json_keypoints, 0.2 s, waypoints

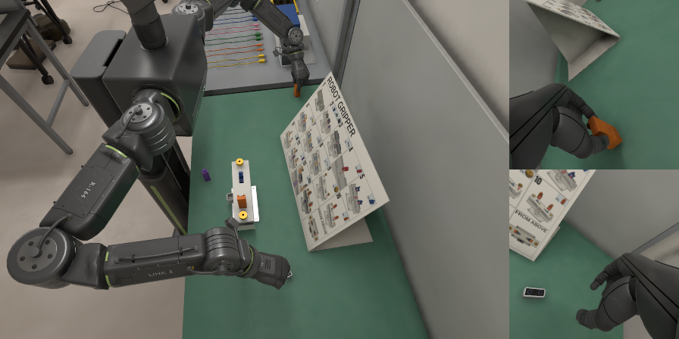R 358 -441 202, 0 0 -100, 100 1 0, 19, tips 13 17 104, 13 62 105, 5 37 62, -9 34 55, -18 32 50. L 415 392 48, 0 0 -100, -38 92 0, 10, tips 13 -24 104, 12 -55 105, 6 -37 55, -8 -34 50, -18 -33 45. Base. Camera 377 -622 912, -10 55 -83, 99 9 -7
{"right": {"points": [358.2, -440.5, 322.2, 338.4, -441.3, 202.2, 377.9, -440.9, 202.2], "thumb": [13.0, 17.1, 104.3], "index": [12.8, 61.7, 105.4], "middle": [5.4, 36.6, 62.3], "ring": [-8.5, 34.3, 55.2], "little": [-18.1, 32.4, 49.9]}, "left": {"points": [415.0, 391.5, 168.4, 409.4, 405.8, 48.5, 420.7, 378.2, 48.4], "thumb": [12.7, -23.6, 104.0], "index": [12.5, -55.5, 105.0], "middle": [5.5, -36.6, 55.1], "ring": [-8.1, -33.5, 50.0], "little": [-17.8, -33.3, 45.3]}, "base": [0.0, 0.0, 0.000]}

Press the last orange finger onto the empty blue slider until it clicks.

{"right": {"points": [358.3, -440.5, 322.2, 338.7, -441.3, 202.2, 378.0, -440.8, 202.2], "thumb": [12.9, 17.4, 104.1], "index": [12.8, 61.5, 105.4], "middle": [5.3, 36.1, 61.9], "little": [-17.9, 32.4, 49.8]}, "left": {"points": [414.1, 387.9, 184.8, 410.4, 397.6, 64.9, 418.0, 379.1, 64.8], "thumb": [13.5, -33.4, 101.3], "index": [13.9, -46.5, 102.6], "middle": [5.5, -36.6, 53.8], "ring": [-8.2, -33.6, 49.0], "little": [-17.5, -33.5, 44.4]}}
